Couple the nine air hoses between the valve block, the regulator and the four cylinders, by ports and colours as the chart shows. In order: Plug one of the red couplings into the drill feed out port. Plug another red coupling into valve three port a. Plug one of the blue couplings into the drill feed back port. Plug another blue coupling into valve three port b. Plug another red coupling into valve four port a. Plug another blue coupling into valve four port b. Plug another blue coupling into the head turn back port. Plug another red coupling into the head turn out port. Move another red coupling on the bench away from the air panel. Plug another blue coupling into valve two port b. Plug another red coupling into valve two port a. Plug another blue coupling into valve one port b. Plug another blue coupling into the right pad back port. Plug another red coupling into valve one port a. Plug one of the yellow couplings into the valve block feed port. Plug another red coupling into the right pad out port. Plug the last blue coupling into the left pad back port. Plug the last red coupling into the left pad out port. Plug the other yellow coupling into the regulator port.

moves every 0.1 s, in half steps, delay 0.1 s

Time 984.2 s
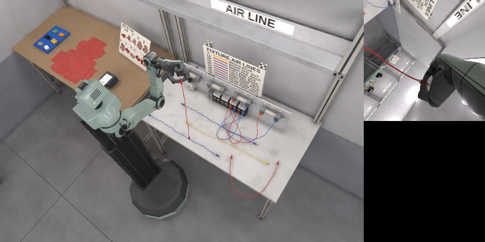C559 R448792482527493404596499527000t523541629i525566631m508555576r487552567e392874512

B495500501
B499500503
B500500507
B501500513
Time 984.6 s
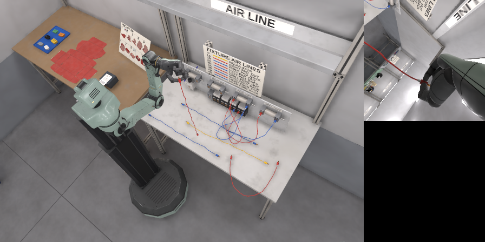C559 R447792483528493404596499528000t523541629i525566631m508555576r487552567e391874513

Rt501505498 B500500518
B500500524
B500500530
R498500502 B500500536
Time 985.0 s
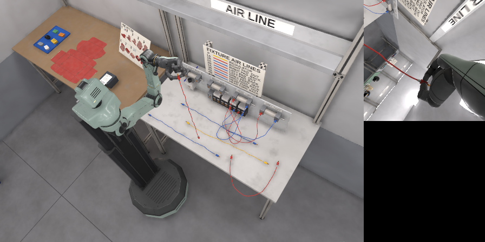C559 R444792492535493406594499535000t523541629i525566631m508555576r487552567e387874517

B500500540
B500500545
B500500550
B500500553
